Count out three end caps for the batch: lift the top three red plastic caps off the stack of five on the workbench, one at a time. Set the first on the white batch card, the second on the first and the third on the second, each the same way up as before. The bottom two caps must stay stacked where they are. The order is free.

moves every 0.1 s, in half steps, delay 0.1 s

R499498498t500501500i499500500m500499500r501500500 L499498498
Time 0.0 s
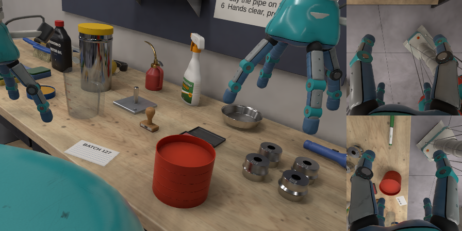C525 R540533344500600500400500491126t500427623i572500623m500572623r428500623e586513299 L440552348500600500600500509126t500573623i573500623m500427623r427500623e373511325

R495500504502496499500t500509500i491500500m500491500r509500500 L497496497
R486506512506488500500t500512500i488500500m500488500r512500500e494494507 L493496494
R474512521509480501500t500511500i489500500m500489500r511500500e492488508 L489496494
R468516528511476500500t500508499i490500499m500490499r510500499e490492513 L485496491
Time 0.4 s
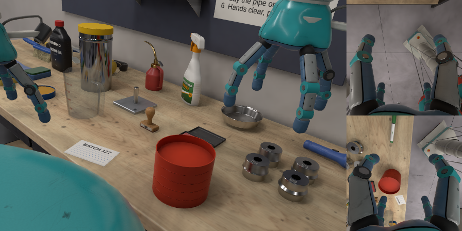C525 R538535346500600503401500485112t500437624i562500624m500562624r438500624e586513300 L439552348500600499600500509126t500573623i573500623m500427623r427500623e372511325

R462520535514470498500t500506500i489500500m500490500r511500500e486502523 L483496490
R460524538516468498500t500505500i489500500m500489500r511500500 L483496490
R458526541515466500500t500505500i488500500m500488500r512500500 L483496490
R458526541515466500500t500507500i489500500m500489500r511500500 L480496489
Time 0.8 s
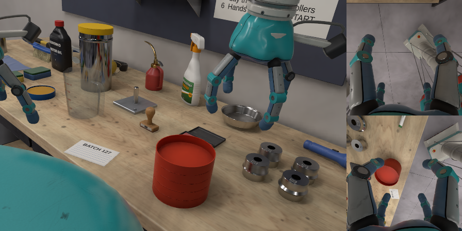C525 R530540354499599513407504464092t500445623i550500623m500550623r450500623e583513305 L435552346500600500600500509126t500573623i573500623m500427623r427500623e369512324

R458526541517466499500t500508500i489500500m500489500r511500500 L478496488
R457526542517466499500t500508500i488500500m500488500r512500500 L475496486
R458526539517466499500t500508500i488500500m500488500r512500500 L475496486
R460528538517466499500t500509500i489500500m500489500r511500500 L478496488
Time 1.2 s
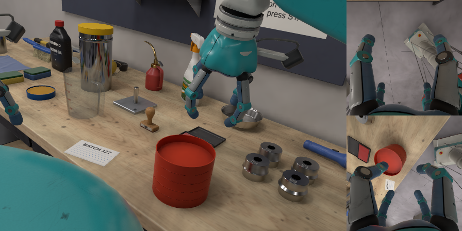C525 R520547364495597524419510442069t500454623i537500624m500537624r463500624e579518311 L430552344500600499600500509126t500573623i573500623m500427623r427500623e363512323

R460530538517466499500t500512500i494500500m500494500r506500500 L478496488
R460532538515466500500t500512500i496500500m500496500r504500500 L475496486
R463536537515466500500t500503499i494500498m500494498r506500498 L475496486
R464540534517466499500t500511496i482500493m500481493r518500493 L478496488
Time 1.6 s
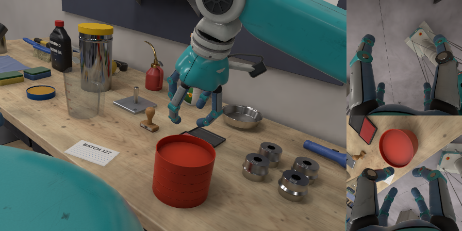C525 R512554373488594532437518425048t500468623i529500623m500529623r471500623e575524316 L425552341500600500600500509126t500573623i573500623m500427623r427500623e358512321

R467544531517466499500t500503499i496500499m500496499r504500499 L480496489
R470548527517466499500t500511497i489500496m500489496r511500496 L480496489
R479548522514468498500t500499502i505500503m500505503r495500503 L482496488
R486544514513472499500t500501502i503500503m500503503r497500503 L485496489
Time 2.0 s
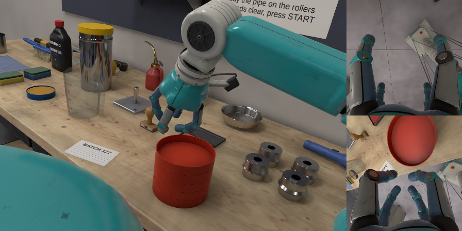C525 R505565381480590540458528414029t500476621i517500620m500518620r483500620e573531319 L421552339500600499600500509126t500573623i573500623m500427623r427500623e353512320

R492538508511478500500t500500502i503500503m500503503r497500503 L487496490
R496530502509484501500t500503500 L489496494
R497516499506490500500t500505500 L491496495
R499504498i499500500m500499500r501500500
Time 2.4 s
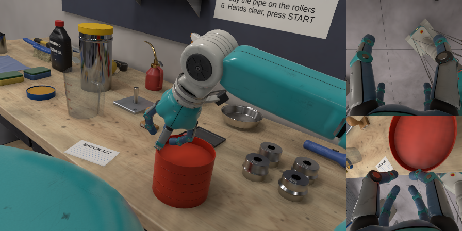C525 R503573383474587542471535411031t500476623i521500623m500521623r479500623e574537318 L418552338500600499600500509126t500573623i573500623m500427623r427500623e350512319

R501498497t500504498i493500497m500493497r507500497
Rt500510495i483500492m500483492r517500492
Rt500502500i496500499m500496499r504500499
Rt500505499i494500498m500494498r506500498
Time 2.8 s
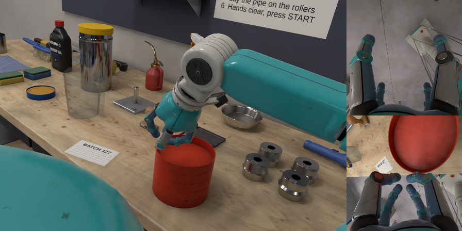C525 R503573383474587543472535411013t500484620i511500619m500511619r489500619e574537317 L418552338500600499600500509126t500573623i573500623m500427623r427500623e350513318

Rt500495504i510500505m500510505r490500505
R501492497t500496502 L501494497
Rm500508503r492500503 L500494496
hold
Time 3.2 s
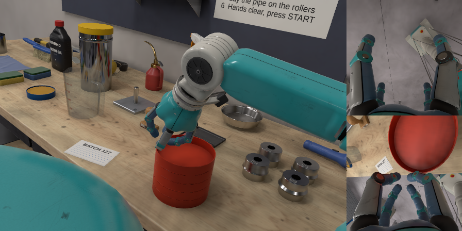C525 R503573383474587543472535411023t500481623i518500623m500518623r482500623e574537317 L418552338500600499600500509126t500573623i573500623m500427623r427500623e350512318

R499496498 L499496498
hold
R499498498
R503512501
R507528506
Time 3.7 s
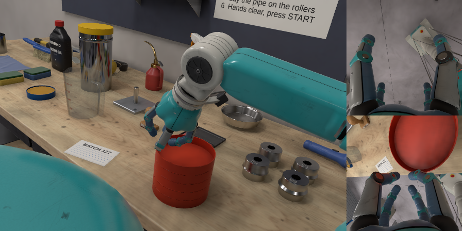C525 R503573383474587543472536411026t500480623i520500623m500520623r480500623e574537317 L418552338500600499600500509126t500573623i573500623m500427623r427500623e350512318

R505538507
R501542502
R499534498
R501520497501500502500t500503500i496500500m500497500r503500500
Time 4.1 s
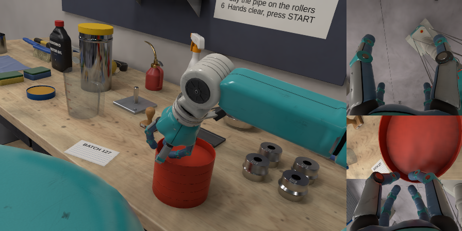C525 R504582384474587542472535411026t500480623i520500623m500520623r480500623e574541317 L418552338500600499600500509126t500573623i573500623m500427623r427500623e350512318

R501510497t500505500i494500500m500495500r505500500
R501504497
R499500498t500501500i498500499m500499500r501500500
Rt500506497i491500495m500491496r509500496
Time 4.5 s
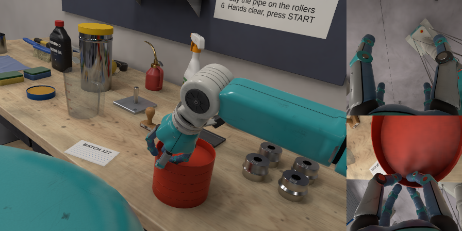C525 R504585384473586543472535411018t500484623i515500624m500516623r484500623e574543316 L418552338500600499600500509126t500573623i573500623m500427623r427500623e350512318

Rt500502500i497500500m500497500r502500500
Rt500503501i497500501m500496501r504500501
Rt500502502i503500502m500498502
Rt500504500i503500500m500496500r504500500
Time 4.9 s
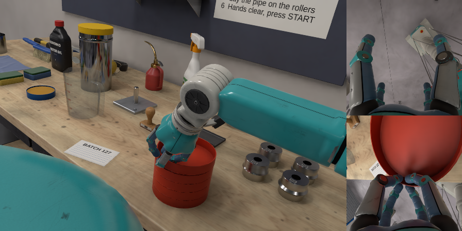C525 R504585384473586543472535411011t500487623i511500623m500512623r488500623e574543316 L418552338500600499600500509126t500573623i573500623m500427623r427500623e350512318

Rt500505500i503500500m500494500r506500500
Rt500505500m500494500r506500500
Rt500503498i496500498m500495497r505500497
Rt500511492i483500491m500483488r516500488
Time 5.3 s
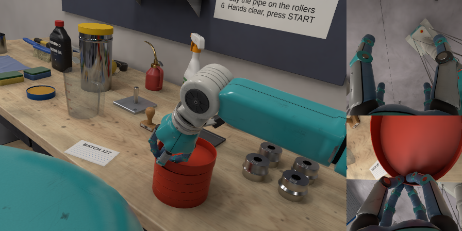C525 R504585384473586543472536411005t500491624i514500623m500509625r491500625e574543316 L418552338500600499600500509126t500573623i573500623m500427623r427500623e350512318

Rt500519486i474500482m500473478r526500479
Rt500520485i473500481m500472476r528500477
Ri476500482m500472477
R499494498i476500483r527500479
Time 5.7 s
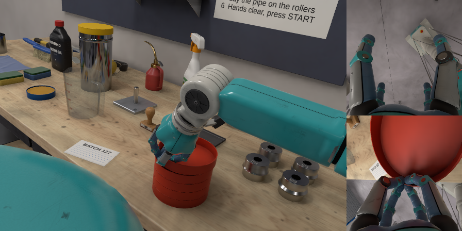C525 R504585384473586543472535411001t500493622i509500621m500507622r493500622e574543316 L418552338500600499600500509126t500573623i573500623m500427623r427500623e350512318

R496480500t500519487
R491464504
R474456511500498500500
R454456519500496500500
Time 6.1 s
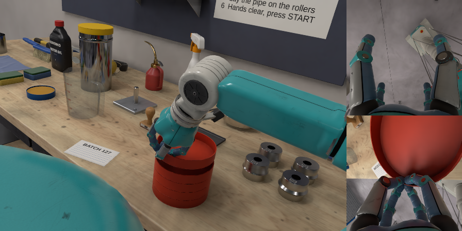C525 R502581385473586543472535411001t500493622i509500621m500507622r493500622e573542317 L418552338500600499600500509126t500573623i573500623m500427623r427500623e350512318

R429466527500492500500
R413480536499488498500
R404490540501484497500
R404494540502482499500
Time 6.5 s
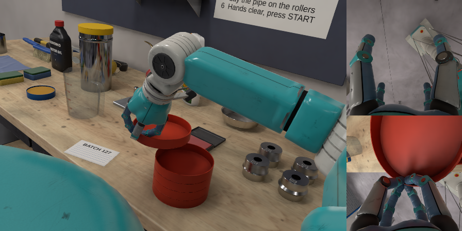C525 R486576392471587540479535409001t500493622i509500621m500507622r493500622e561540327 L418552338500600499600500509126t500573623i573500623m500427623r427500623e350512318

R406494539500480500500
R406496539500480500500
R403504538502480499500
R407512536502482499500
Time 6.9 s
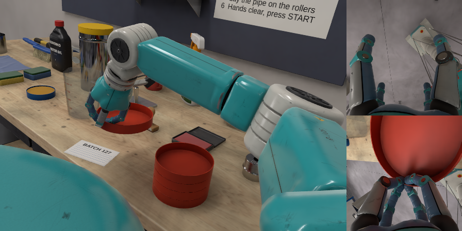C525 R465575401465587535492534406001t500493622i509500621m500507622r493500622e541540336 L418551338500600499600500509126t500573623i573500623m500427623r427500623e350512318

R420534531502484499500
R434560525501486502500m499472477
R459572517501490502500m499472477
R482570508502494499500t499519486m499472477
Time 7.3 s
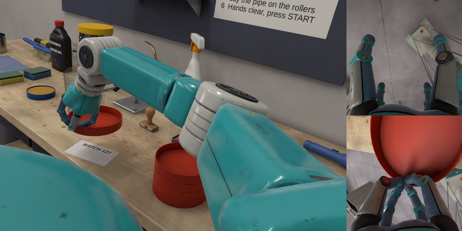C525 R449585408461587530504534406001t500493622i509500621m500507622r493500622e520542338 L418551338500600499600500509126t500573623i573500623m500427623r427500623e350512318

R496558500m498472477
R500544496t499519486m498472477
R501524497m498472477
Rt499519487m498472477
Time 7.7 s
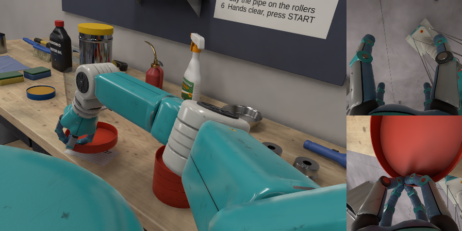C525 R448597408461587530505535406001t500493622i509500621m500507622r493500622e515549337 L418551338500600499600500509126t500573623i573500623m500427623r427500623e350512318

Rt499519487i477499484m498472477
Rt499519487m498472477
R502498499m498472477
R499510498501500502500t499519486m498472477
R498524496t499519486i477499484m498472477r526499479
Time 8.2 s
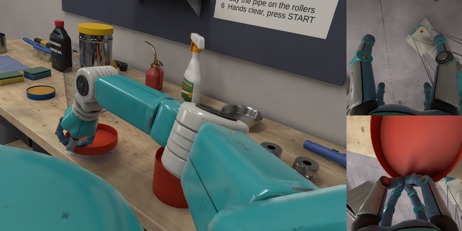C525 R448598409461587531505535407001t500493622i509500621m500507622r493500622e515549337 L418551338500600499600500509126t500573623i573500623m500427623r427500623e350512318

R498532496t499519486i477499484m498472477r526499479
R498532496t499519486i477499484m498472477r526499479
R498522496t499519487i477499484m498472477r526499479
R499512498t499516490i481499488m498477482r522499484
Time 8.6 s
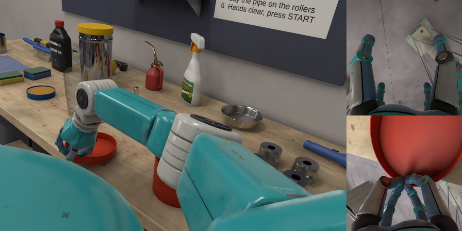C525 R447606408460587530505535407001t500493622i509500621m500507622r493500622e514553336 L418551338500600499600500509126t500573623i573500623m500427623r427500623e350512318

Rt500506496i492500496m499490494r509500495
Rt500499500i501500500m500501500r499500500
R501498497t500498500i502500500m500502500r498500500
Rt500497500i503500500m500503500r497500500
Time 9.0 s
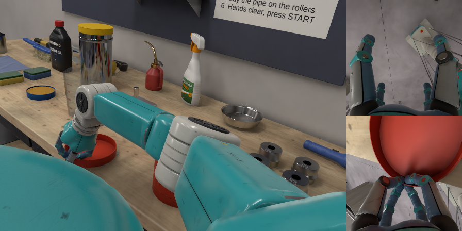C525 R447607408460586531505535407004t500491622i511500622m500509623r491500622e513554335 L418551338500600499600500509126t500573623i573500623m500427623r427500623e350512318

Rt500496500i504500500m500503500r497500500
Rt500490500i510500501m500511500r490500500
Ri511500501m500511500r489500500
Rt500494500i507500501m500508500r492500500
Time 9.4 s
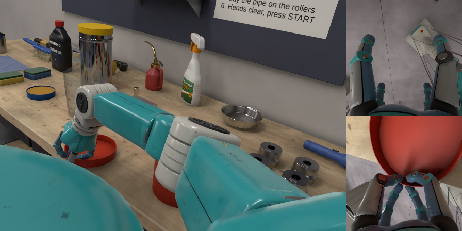C525 R447607408460586531505535407017t500484622i517500622m500515623r486500622e513554335 L418551338500600499600500509126t500573623i573500623m500427623r427500623e350512318

Rt500498501i501500501r496500501
Rr499500501
hold
Ri499500500
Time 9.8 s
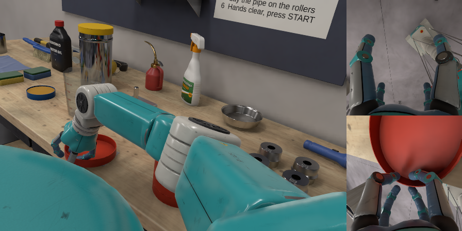C525 R447607408460586531505535407027t500480623i520500623m500520623r480500623e513554335 L418551338500600499600500509126t500573623i573500623m500427623r427500623e350512318

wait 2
R499474498
R499448498
R502426499
R503416497
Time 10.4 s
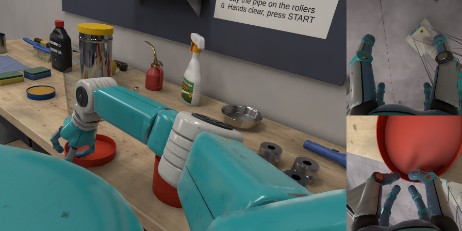C525 R447602408460586531505535407027t500480623i520500623m500520623r480500623e514552336 L418551338500600499600500509126t500573623i573500623m500427623r427500623e350512318

R513406495500504500500
R525406488500510500500
R553426476500514500500e572470503
R578452464500516500500e597482495
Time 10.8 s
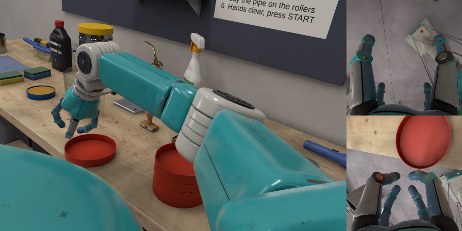C525 R450583407461586532502536407027t500480623i520500623m500520623r480500623e521544338 L418551338500600499600500509126t500573623i573500623m500427623r427500623e350512318

R593476458498518501500
R595490457498520501500
R597496456500520500500
R597498456500520500500
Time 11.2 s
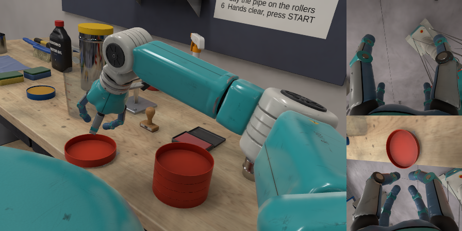C525 R469577399466586537489535407027t500480623i520500623m500520623r480500623e543542335 L418551338500600499600500509126t500573623i573500623m500427623r427500623e350512318

R597498456500518500500
R595498457498516501500
R584498461498514501500
R573500468499510498500
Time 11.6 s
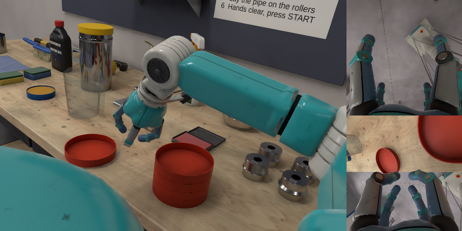C525 R490577389471586542476536410027t500480623i520500623m500520623r480500623e563542326 L418551338500600499600500509126t500573623i573500623m500427623r427500623e350512318

R557500475
R540504481
R521502489
hold
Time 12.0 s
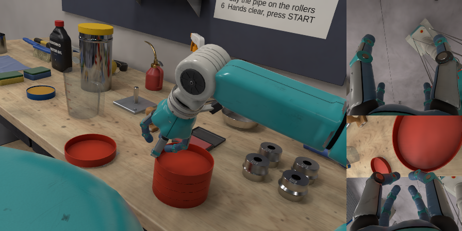C525 R502578384474587543472536411027t500480623i520500623m500520623r480500623e573541318 L418552338500600499600500509126t500573623i573500623m500427623r427500623e350512318

hold
hold
R499514498
R501532497
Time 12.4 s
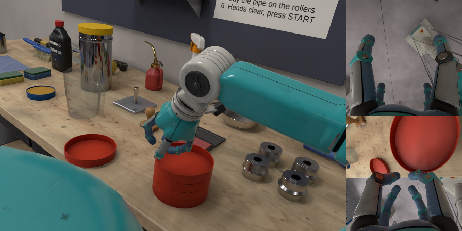C525 R503579383474587543472536411027t500480623i520500623m500520623r480500623e574541317 L418552338500600499600500509126t500573623i573500623m500427623r427500623e350512318

R501542497499500503500
R500540500
R499530498
R499518498t500504500i496500500m500497500r504500500
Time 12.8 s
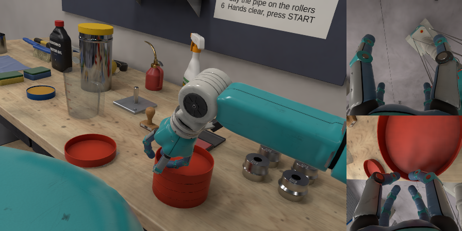C525 R503588383473587542472535410027t500480623i520500623m500520623r480500623e574545316 L418552338500600499600500509126t500573623i573500623m500427623r427500623e350512318

R501510497t500505500m500496500r505500500
R501506497t500505500i495500500r505500500
Rt500503500i496500500m500496500r504500500
Rt500501500i499500500m500499500r501500500
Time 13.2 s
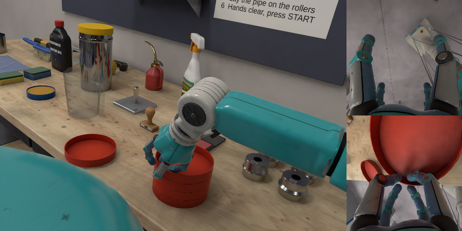C525 R503591383473587542472535410018t500485623i516500623m500517623r484500623e574547316 L418552338500600499600500509126t500573623i573500623m500427623r427500623e350512318

Rt500505497i493500496m500493497r508500496
Rt500503500i497500500m500497500r504500500
Rt500504501i497500501m500497501r504500501
Rm500498502
Rt500504500i496500500m500496500r498500500
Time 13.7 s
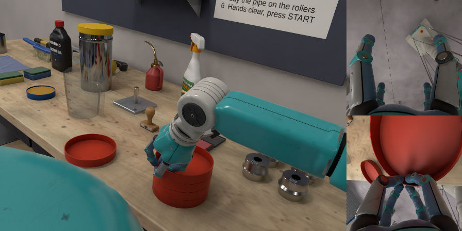C525 R503591383473587542472535410010t500489623i512500623m500513623r489500623e574547316 L418552338500600499600500509126t500573623i573500623m500427623r427500623e350512318

Rt500506500i495500500m500495500
Rt500501500i499500500m500494500
Rt500507496i490500495m500490495r511500495
Rt500514490i479500486m500479485r523500487
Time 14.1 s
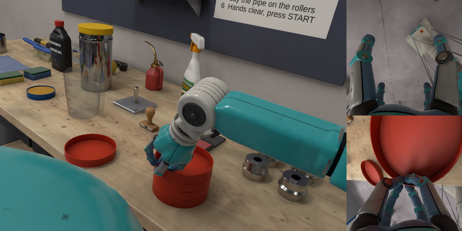C525 R503591383473587542472535411005t500492624i510500624m500511624r487500623e574547316 L418552338500600499600500509126t500573623i573500623m500427623r427500623e350512318

Rt500522483i470500476m500471475r530500478
Rr527500480
R500494500t500520485
R496478502t500519486i473500478m500473478
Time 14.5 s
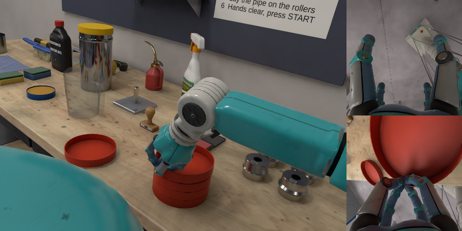C525 R503591383473587542472535411001t500494622i508500622m500508622r492500621e574547316 L418552338500600499600500509126t500573623i573500623m500427623r427500623e350512318

R488460503
R471452510500498500500
R450454521500494500500
R426466530501488497500
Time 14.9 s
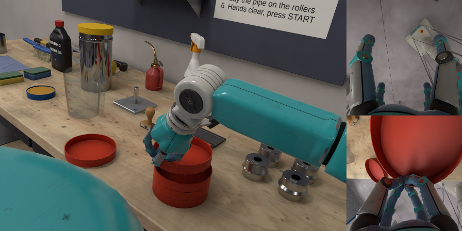C525 R500584385473586542473535410001t500494622i508500622m500508622r492500621e571544318 L418551338500600499600500509126t500573623i573500623m500427623r427500623e350512318

R409480537501484497500
R402490540502482499500
R402494540500478500500
R402496540500478500500
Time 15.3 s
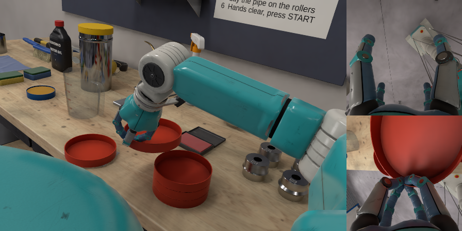C525 R482580393469587539483535408001t500494622i508500622m500508622r492500621e556544329 L418552338500600499600500509126t500573623i573500623m500427623r427500623e350512318

R402498540502478499500
R402504540502480499500
R406512539502482499500
R423528529502486499500
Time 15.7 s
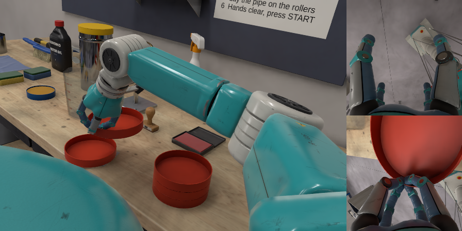C525 R461581402463587533498535406001t500494622i508500622m500508622r492500621e533543337 L418551338500600499600500509126t500573623i573500623m500427623r427500623e350512318

R446542522502492499500
R470546512m501473478
R489540505m501473478
R497522499m501473478
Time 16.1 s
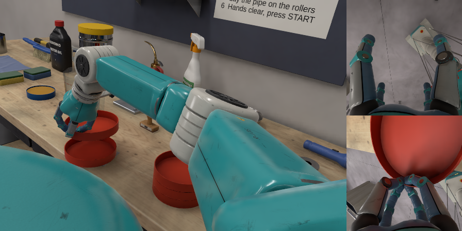C525 R448589408461587531505535407001t500494622i508500622m500508622r492500621e517545338 L418551338500600499600500509126t500573623i573500623m500427623r427500623e350512318

Rm501473478
Rm501473478
Rt501519486m501472478
R502500499t501519486m502472478
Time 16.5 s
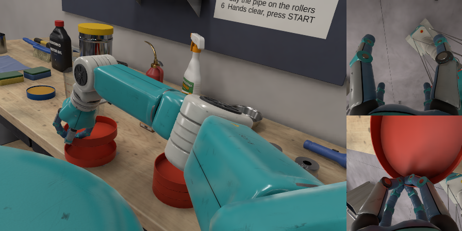C525 R447592408461587531505535407001t500494622i508500622m500508622r492500621e516547337 L418551338500600499600500509126t500573623i573500623m500427623r427500623e350512318

R502512499500500504500t501519486m502472477
R499524498499500509500t501519486m502472477
R499530498500500511500t501519486m502472477
R501530497499500509500t501519486m502472477
